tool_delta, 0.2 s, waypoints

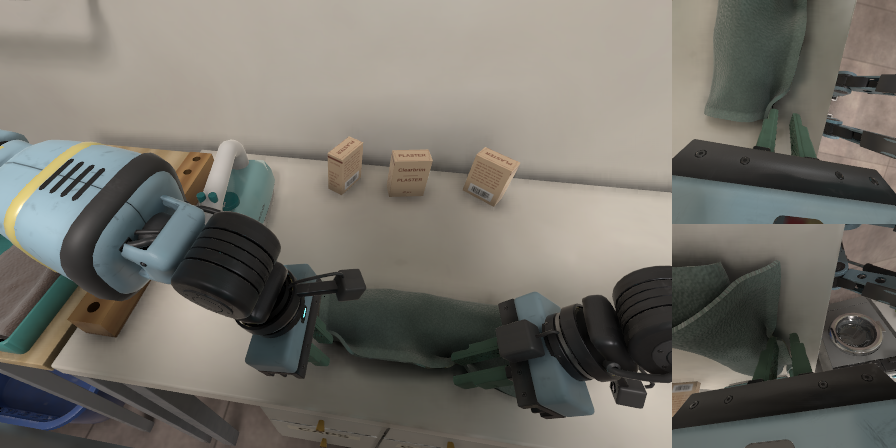R 161 426 133, -56 83 8, -15 -1 -99, 18. L -19 428 160, 34 94 1, -15 7 -99, 18. Base. Head 9 49. Camera 1280, 0 75 66, 100 0 0

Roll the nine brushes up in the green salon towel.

R501504501497499502500 L499505501499500499500 B500500500 E501500
